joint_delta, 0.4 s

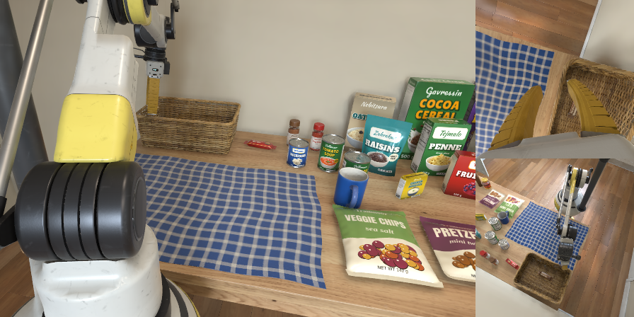R joints -61 50 106 8 89 78, 349 650 923, -12 8 -99, 30 95 4, 54. Torso joints 41. Camera -12 -364 1284, 52 72 -46, 82 -56 5

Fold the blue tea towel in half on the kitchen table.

R422455546429506420499
